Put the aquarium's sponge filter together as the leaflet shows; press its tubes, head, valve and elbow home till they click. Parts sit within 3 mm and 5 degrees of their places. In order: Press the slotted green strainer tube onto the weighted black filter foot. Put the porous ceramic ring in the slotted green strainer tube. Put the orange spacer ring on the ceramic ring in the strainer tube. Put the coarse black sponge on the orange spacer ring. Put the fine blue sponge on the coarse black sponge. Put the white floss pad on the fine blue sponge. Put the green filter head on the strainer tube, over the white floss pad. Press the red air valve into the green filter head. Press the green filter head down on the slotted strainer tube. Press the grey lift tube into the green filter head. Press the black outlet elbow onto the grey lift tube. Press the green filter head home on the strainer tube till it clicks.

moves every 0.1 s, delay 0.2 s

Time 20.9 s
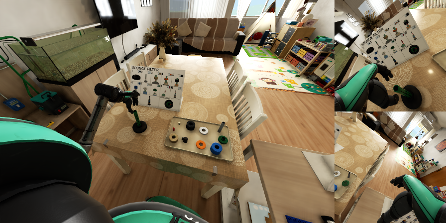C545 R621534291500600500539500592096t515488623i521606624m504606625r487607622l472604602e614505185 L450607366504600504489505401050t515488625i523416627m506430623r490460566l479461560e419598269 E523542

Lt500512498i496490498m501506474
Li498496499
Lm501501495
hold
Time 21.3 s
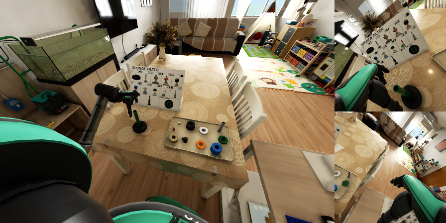C545 R621534291500600500539500592096t515488623i521606624m504606625r487607622l472604602e614505185 L450607366504600504489505401071t515511623i516395624m506455578r490460566l479461560e419598269 E523542

hold
L507500497m500500499
L516500493
L530502487
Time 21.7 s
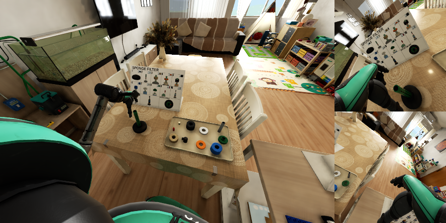C545 R621534291500600500539500592096t515488623i521606624m504606625r487607622l472604602e614505185 L450607366504600504489505401072t515512623i515394624m507456575r490460566l479461560e419598269 E523542

L540505483500501499500t500498501i500503501
L541508483499504496500t500492501i500508502
L536511486497508492500t500488501i500511501
L532517487496511489500t500488501i500508501
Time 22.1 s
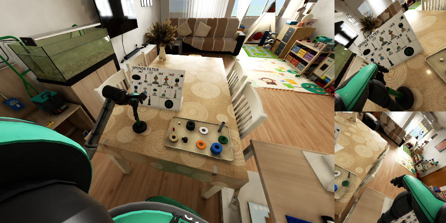C545 R621534291500600500539500592096t515488623i521606624m504606625r487607622l472604602e614505185 L462608361505600504488505401070t515511623i515396624m506456574r490460566l479461560e424600267 E523542

L533522486495513487500t500493502i500507501m500500499r500500499l500500499
L534525485495513487500t500506499i500502500m499500500r499500500
L535524484495513487500t500504498i500503499
L532523485495513487500i500501499m500500501
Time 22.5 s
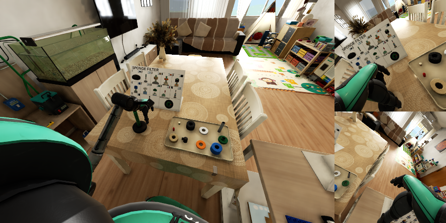C545 R621533291500600500539500592096t515488623i521606624m504606625r487607622l472604602e614505185 L477615355520598497473502404051t515498626i515408626m506456574r490460566l479461559e427602263 E523542

L529523487495513487500t500494499
L527522489496511488500t500488501i501514500m500500498r500499499l500499499
L527522489497508491500t500499500i499500500m500501500r501500500l500500501
L529523487498505495500t500500499i500496500m500500501
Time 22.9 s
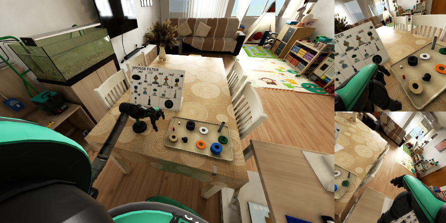C545 R621534291500600500539500592096t515488623i521606624m504606625r487607622l472604602e614505185 L490624349535593485457502410050t515499625i515410625m506456574r490460566l479461559e429604260 E523542

L531524486m500500501r500500501
L526520488i500498500e508502493
L518513492e498500498
L509506496e494499501
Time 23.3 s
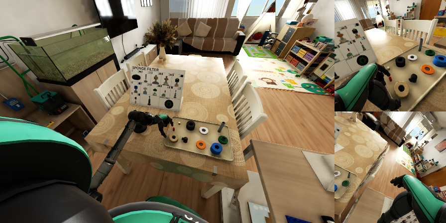C545 R621534291500600500539500592096t515488623i521606624m504606625r487607622l472604602e614505185 L502634343539590480451502413048t516496624i515410625m506456575r490460566l478461560e434605257 E523542

hold
hold
hold
hold
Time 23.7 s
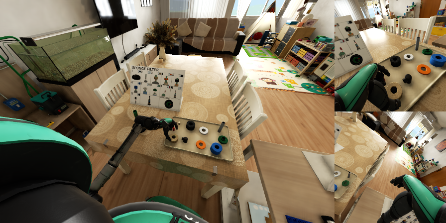C545 R621533291500600500539500592096t515488623i521606624m504606625r487607622l472604602e614505185 L505636342539590481451502413048t516496624i515410625m506456574r490460566l478461560e433605258 E523542

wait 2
L500505500
L501510500
L501517499
L501520500
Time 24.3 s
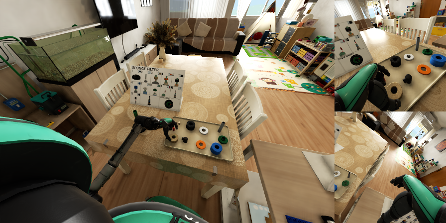C545 R621533291500600500539500592096t515488623i521606624m504606625r487607622l472604602e614505185 L505637342539590481451502413048t516496624i515410625m506456574r490460566l478461560e433605258 E523542

L501519500
L501514500500499499500t500495501i500503500
L500508500t500490501i500508500
Lt499487500i500512500
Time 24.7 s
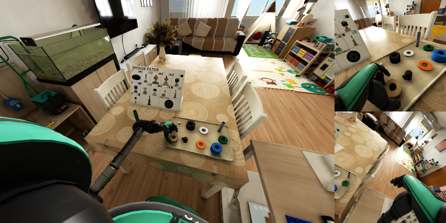C545 R621533291500600500539500592096t515488623i521606624m504606625r487607622l472604602e614505185 L506645342539590480451502413048t516496624i515410625m506456574r490460566l478461560e433605257 E523542

L500500500t499500500i500503500
Lt500497500i500505500m500500499r500500499l501500499
Lt501492499i501509499m500500497r500500497l501500497
Lt501487499i501513499m500500497
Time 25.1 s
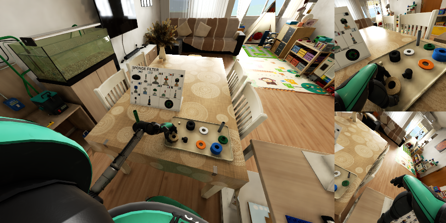C545 R621533291500600500539500592096t515488623i521606624m504606625r487607622l472604602e614505185 L506646342540590481452503412035t515488625i515418625m506456574r490460566l478461560e433605257 E523542

Lm500500497r500500497l501500497
Lt500486498i501513498m500500497r500500497l501500497
Li501514498m500500497r500500497
Lt501486498m500500497r500500497l500500498
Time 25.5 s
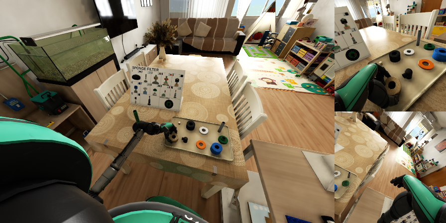C545 R621533291500600500539500592096t515488623i521606624m504606625r487607622l472604602e614505185 L506646342540590481452503412032t515486625i515421625m506456571r490460563l479461556e433605257 E523542

Lm500500497r500499497l500500498
L500496500
L500489499m500500497r500499498l500499498
L498476500
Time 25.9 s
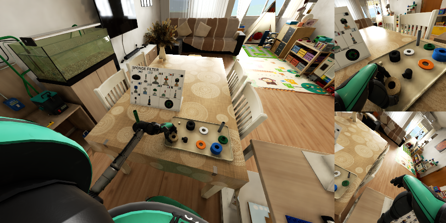C545 R621533291500600500539500592096t515488623i521606624m504606625r487607622l472604602e614505185 L506646342540590481452503412031t515485624i515422625m506456567r490460559l479461554e433605257 E523542

L494463501
L485457506500498500500m500499498r500499499l500499499
L474459512500494500500
L464462516500492500500
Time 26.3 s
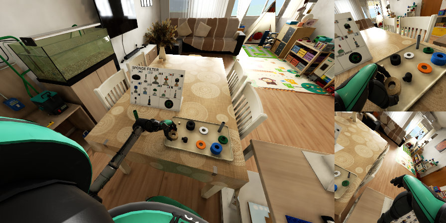C545 R621533291500600500539500592096t515488623i521606624m504606625r487607622l472604602e614505185 L504635342540590481452503412031t515485624i515422625m506456564r490459557l479460552e431604258 E523542

L459465518499491500500r499499499l500499499
L457467518499491500500e489496507
L456469519500490500500
L455471519500490500500
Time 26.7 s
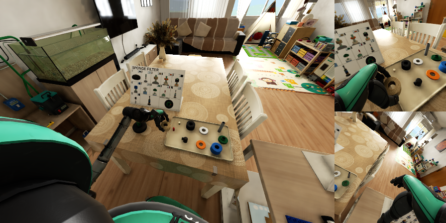C545 R621533291500600500539500592096t515488623i521606624m504606625r487607622l472604602e614505185 L492622348542590485461503408032t515485624i515422625m506455563r490458556l478459551e427603260 E523542

L453473519500490500500
L453476519500490500500
L452479520500489500500
L455485520500490500500
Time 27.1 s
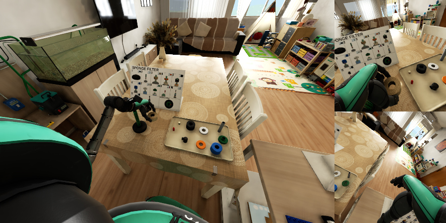C545 R621533291500600500539500592096t515488623i521606624m504606625r487607622l472604602e614505185 L472609356544589492476503403032t515485624i515422625m506455563r490458556l478458551e421600263 E523542

L461492518500492500500
L470501513500495500500
L479507509
L488508505
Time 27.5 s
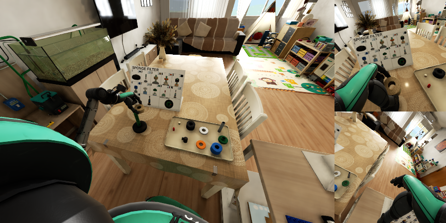C545 R621533291500600500539500592096t515488623i521606624m504606625r487607622l472604602e614505185 L455604364545589497488503401032t515485624i515422625m506455563r490458556l478458551e417598266 E523542

L495505502
hold
hold
hold
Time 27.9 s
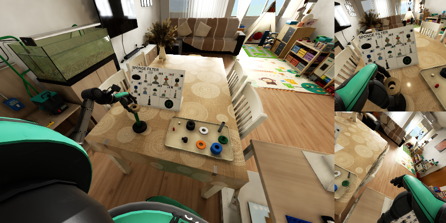C545 R621533291500600500539500592096t515488623i521606624m504606625r487607622l472604602e614505185 L450606366545589498489503401032t515485624i515422625m506455563r490458556l478458551e417598266 E523542

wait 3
L497500499
L495501499500500501500
L496501499
hold
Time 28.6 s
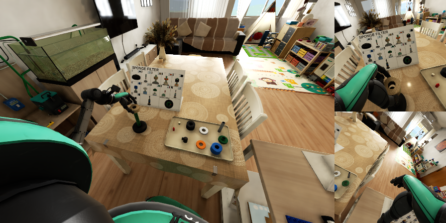C545 R621533291500600500539500592096t515488623i521606624m504606625r487607622l472604602e614505185 L449607366545589498490503401032t515485624i515422625m506455563r490458556l478458551e416598266 E523542

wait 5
L500501499501500500500
L500503499
L500507499501500499500
L500510500
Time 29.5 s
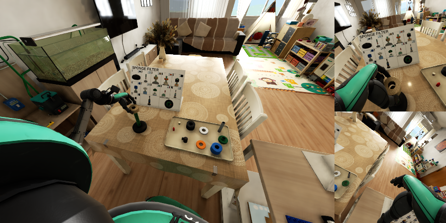C545 R621533291500600500539500592096t515488623i521606624m504606625r487607622l472604602e614505185 L449607366544590498490503401032t515485624i515422625m506455563r490458556l478458551e416598265 E523542

L500516500
L500522499
L500530499
L500536500
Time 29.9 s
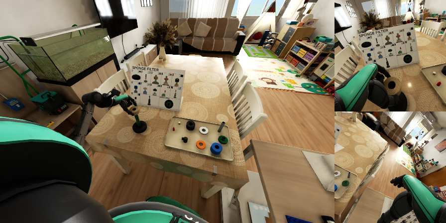C545 R621533291500600500539500592096t515488623i521606624m504606625r487607622l472604602e614505185 L449612366545589499490504401032t515485624i515422625m506455563r490458556l478458551e418599263 E523542

L500538501
L500538500
L500535500
L500532500
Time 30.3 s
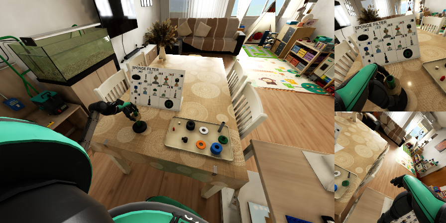C545 R621533291500600500539500592096t515488623i521606624m504606625r487607622l472604602e614505185 L449625366545589499489504401032t515485624i515422625m506455563r490458556l478458551e419600260 E523542

L500523500
L500515500t499486498r500499500
L500507500
L500502500
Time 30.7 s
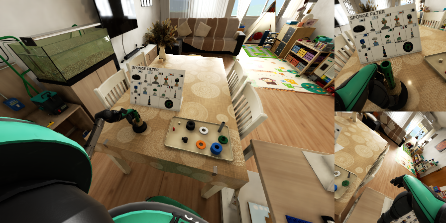C545 R621533291500600500539500592096t515488623i521606624m504606625r487607622l472604602e614505185 L449638366545589499489504401032t515486624i515422625m506455563r490458556l478458551e422601258 E523542

L500500500500499501500
hold
L500500500500500500500
Lt500493499i501507499
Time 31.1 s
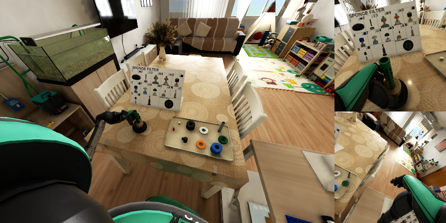C545 R621533291500600500539500592096t515488623i521606624m504606625r487607622l472604602e614505185 L449639366545589499490504401032t514486624i515422625m506455563r490457556l478458551e422601258 E523542

L499499500t501500500i500501500
L499498500t500501500i500499500
Lt500501500i500498500
Lt500502500i500498500
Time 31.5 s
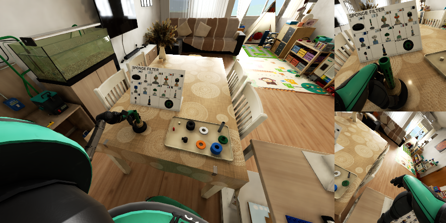C545 R621533291500600500539500592096t515488623i521606624m504606625r487607622l472604602e614505185 L449639366545589499490504401034t515487624i515421625m506455563r490457556l478458551e422601258 E523542

Lt500502500i500498500
Lt500508500i500492500m500501504r500502503l500501503
Lt500508500i500491500m500501506r500503504
L500500500m500500506r500502507l501502506
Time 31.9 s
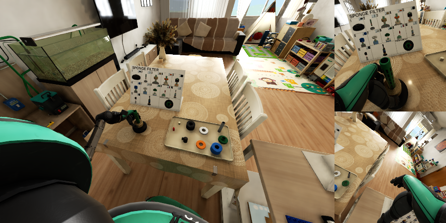C545 R621533291500600500539500592096t515488623i521606624m504606625r487607622l472604602e614505185 L449639366545589499490504401037t515489624i515418625m506455563r490457556l478458551e422601258 E523542

Lm500500506l501501503
L500498500m500500505r500500504
L500490500m500500504l500500502e502500501
L500479501r500500502
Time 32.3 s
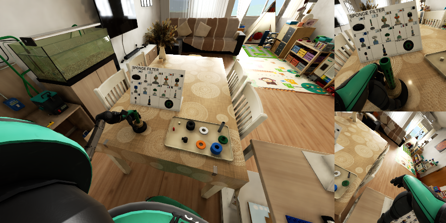C545 R621533291500600500539500592096t515488623i521606624m504606625r487607622l472604602e614505185 L449639366545589499490504401049t515497624i515410625m506456571r490460563l478460556e422601258 E523542

L500463500
L500451499r500500501l501500502
L499444498
L499445498
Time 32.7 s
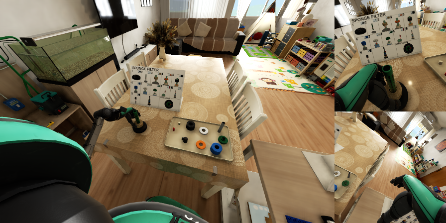C545 R621534291500600500539500592096t515488623i521606624m504606625r487607622l472604602e614505185 L449629366545589499490504401049t515497624i515410625m506456574r490460565l478461558e420600259 E523542

L500455499
L501468500
L501483500
hold
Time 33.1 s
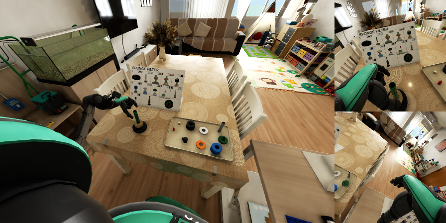C545 R621534291500600500539500592096t515488623i521606624m504606625r487607622l472604602e614505185 L449609365545590499490504401049t515497624i515410625m506456574r490460566l479461559e417598264 E523542

hold
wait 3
Lt500502500i500498500
Lt500506500i500493500
Lt500511499i500488499
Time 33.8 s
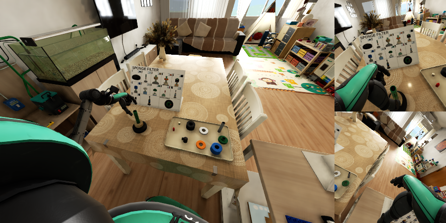C545 R621534291500600500539500592096t515488623i521606624m504606625r487607622l472604602e614505185 L449606365545589499490504401049t515497624i515409625m506456574r490460566l479461559e416598265 E523542

Lt500512499i500488499
Lt500509499
Lt501504499
hold
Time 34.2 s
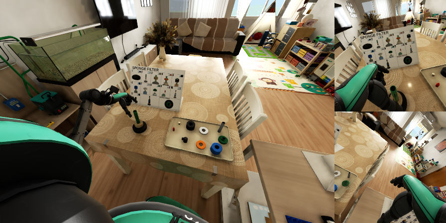C545 R621534291500600500539500592096t515488623i521606624m504606625r487607622l472604602e614505185 L449606365545589499490504401070t514511623i515395624m506456574r490460566l479461559e416598265 E523542

hold
L507499498
L516499495
L530500490
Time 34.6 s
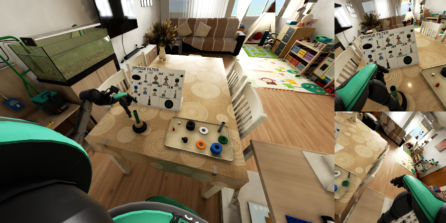C545 R621534291500600500539500592096t515488623i521606624m504606625r487607622l472604602e614505185 L450606365545589499490504401071t515512623i515396624m506456574r490460566l479461559e417598264 E523542

L540501486t499494502i500503501
L544503485501503502500t499488501i500508501
L543506486501506504500t500486501i500512501
L544510486502510506500i500509500e510504501
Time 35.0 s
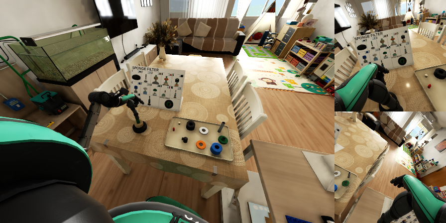C545 R621534291500600500539500592096t515488623i521606624m504606625r487607622l472604602e614505185 L464607360544590499489504401062t515505625i515400626m506456574r490460566l479461559e420600262 E523542

L547514485503513507500t500494496i500505497e511504502
L551516484503514508500t500496494i500507490
L552516484503513508500t500496493i500505492
L552517484503513508500t500497495i500502494
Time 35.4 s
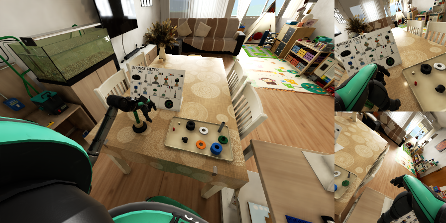C545 R621534291500600500539500592096t515488623i521606624m504606625r487607622l472604602e614505185 L483612354534594496472506404044t515493621i515413622m506456574r490460566l479461559e425602263 E523542

L552518484503513508500t500496497i500501500
L552519483503513508500t500500498i500500499
L552519483503513508500t498500499
L552518482504513507500t500501499
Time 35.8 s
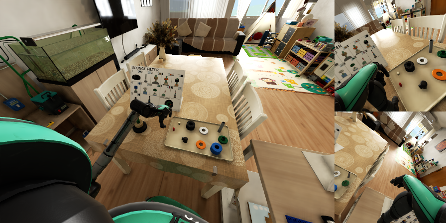C545 R621533291500600500539500592096t515488623i521606624m504606625r487607622l472604602e614505185 L503620347522597494455505411038t515490616i515416617m506456574r490460566l479461559e431603267 E523542

L551517481504513507500
L546515482503514508500
L541513485503514509500
L538513486503511507500
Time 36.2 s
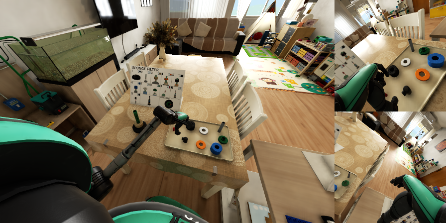C545 R621534291500600500539500592096t515488623i521606624m504606625r487607622l472604602e614505185 L523627340510599496439503421039t515490615i515416616m506456574r490460566l479461559e440603271 E523542

L537516486502507504500e515497513
L536519487e510494517
L534521489e508493519
L527518491e508494515
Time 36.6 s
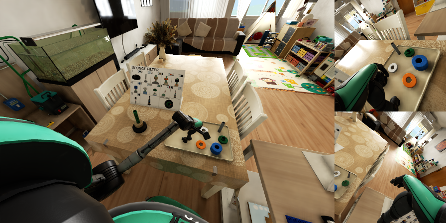C545 R621534291500600500539500592096t515488623i521606624m504606625r487607622l472604602e614505185 L538633335502600498430500429039t515490615i515416616m506456574r490460566l479461559e447602277 E523542

L518514494e507497508
L508507497e504499502
L503502499e501500500
hold
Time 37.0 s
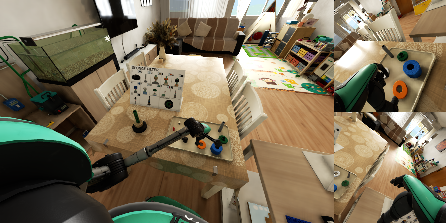C545 R621533291500600500539500592096t515488623i521606624m504606625r487607622l472604602e614505185 L546639332502600498430500428039t515490615i515416616m506456574r490460566l479461559e450600281 E523542

hold
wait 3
L499506499
L499513498
L498521497
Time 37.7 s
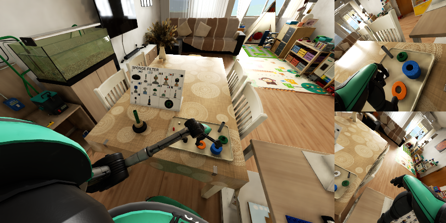C545 R621533291500600500539500592096t515488623i521606624m504606625r487607622l472604602e614505185 L546639332503600498430501428039t515490615i515416616m506456574r490460566l479461559e450600281 E523542

L499524497
L499523498
L499518498t500498497i500503496
L499512499t500497499i500502500e499499502
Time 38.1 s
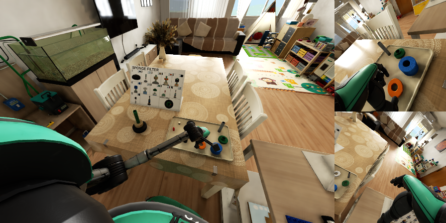C545 R621533291500600500539500592096t515488623i521606624m504606625r487607622l472604602e614505185 L546648331503600498430500428039t515490615i515416616m506456574r490460566l479461559e450601279 E523542

L500508499t500494500i500505500m500500498r500500498l500500498e498497505
L500508500t501494499i501506499m500500497r500500497e497497507
L499510500t501494499m500500497r500500497l501500497e497498506
Lm500500497r500500497
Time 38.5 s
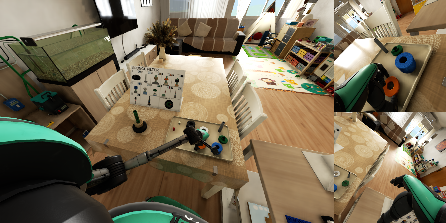C544 R621533291500600500539500592096t515488623i521606624m504606625r487607622l472604602e615505186 L546651331503600498430501428036t515488613i515419615m506456573r490460565l479461559e450601280 E523542

Lt501495500i500503499m500500497r500500497l501500498
Lm500500497r500500497l500500498
hold
Lt501494500i501503499m500500497r500499497l500500498
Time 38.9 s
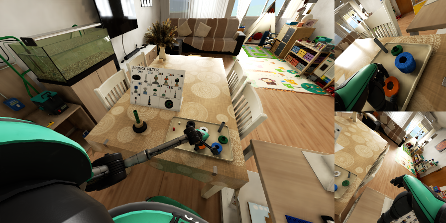C544 R621533291500600500539500592096t515488623i521606624m504606625r487607622l472604602e615505186 L546651331503600498430501428033t515487611i515422612m506456569r490460561l479460555e449600282 E523542

hold
Lm500500497r500499498l500499498
Lt500495500m500499498
L499505500t501496500i500502500r500499499l500499499
L499503500m500500501r500499500l500499500
L499502500t501497500i500501500r500499501l500500501
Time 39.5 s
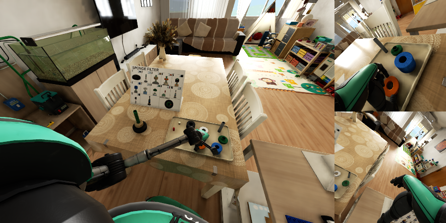C544 R621533291500600500539500592096t515488623i521606624m504606625r487607622l472604602e614505186 L546651331503600498430501428033t515487610i516421611m506455564r490459557l478459552e449600282 E523542

L499500500m500501502r500500502
L499497500m500500502l501501502
L499491500t500498500m500500502r500500502
L500484500i500501500m500500502
L504476498r500500501l500500501
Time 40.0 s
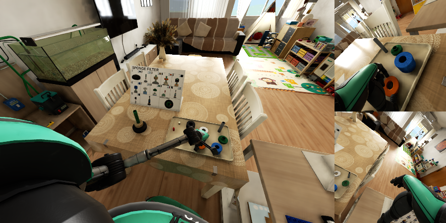C545 R621533291500600500539500592096t515488623i521606624m504606625r487607622l472604602e614505185 L546651330503600498430501428033t516486610i516421611m506456566r490458559l479460554e448600282 E523542

L511469495m500500501
L523472490m500500501r500501501e517494511
L535485486e526492513
L539497484e531493507
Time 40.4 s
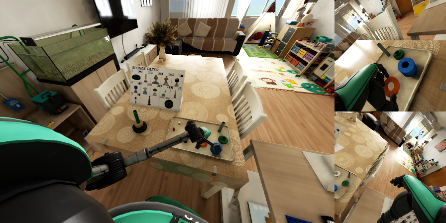C545 R621533291500600500539500592096t515488623i521606624m504606625r487607622l472604602e614505185 L548641329503600498430501428032t515486610i516421612m506456568r490458560l479460555e451599284 E523542

L535502486
L524504490
L513509494
L505509497500501500500
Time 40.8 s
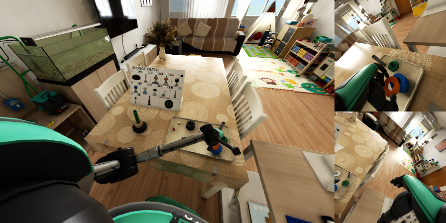C545 R621534291500600500539500592096t515488623i521606624m504606625r487607622l472604602e614505185 L562639324503600498430500428032t515486610i516421612m506456569r491459561l479460555e462597285 E523542

hold
hold
hold
hold
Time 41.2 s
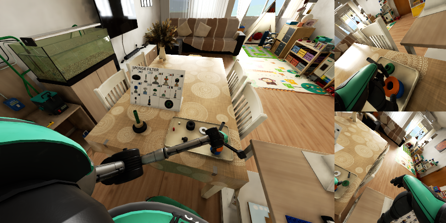C545 R621534291500600500539500592096t515488623i521606624m504606625r487607622l472604602e614505185 L565642322502600498430500429032t515485610i516421612m506456569r491459561l479460555e464597284 E523542

Lt501501503i500498504m500500501
Lt502507510i499489511m500500502r499500501l500500501
Lt500517513i499479511m500500504r500500502l500500502
Lt498523509i500482507m500500504r500501503l501501503
L500500500t498518503m500500503r500501503l501501503
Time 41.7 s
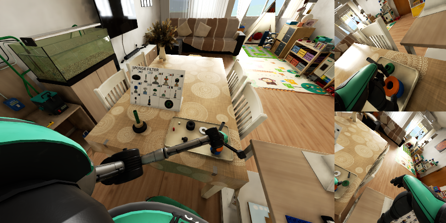C545 R621534291500600500539500592096t515488623i521606624m504606625r487607622l472604602e614505185 L565642322502600498430500429037t516488614i515415618m506456570r490459561l479460555e464597284 E523542

Lt501508500i501498500r500500502
Lt501503499i501497499r500500502
Li500497499l500500501
hold
